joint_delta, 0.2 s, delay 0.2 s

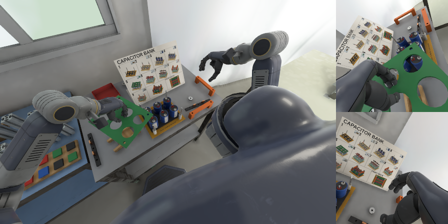R joints 98 55 -41 115 74 -98 6, 358 -435 280, 17 13 -98, 98 -16 15, 57, tips 15 11 124, 24 83 125, 6 83 125, -10 40 66, -21 39 59. L joints 30 64 -70 109 66 -79 5, 418 -4 190, 0 0 -100, -45 90 0, 14, tips 15 -31 124, 23 -59 126, 7 -60 125, -10 -43 56, -22 -42 51. Torso joints 631. Base. Head -33 57. Camera 91 -40 628, 45 -30 -84, -55 -83 0

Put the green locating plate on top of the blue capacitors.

R502466502472455513456501t500500500i500500500m500501500r500500500l500500500 L356564512488380440790486t502477492i498513495m499509496r500500500l501501501 T499 B500500500
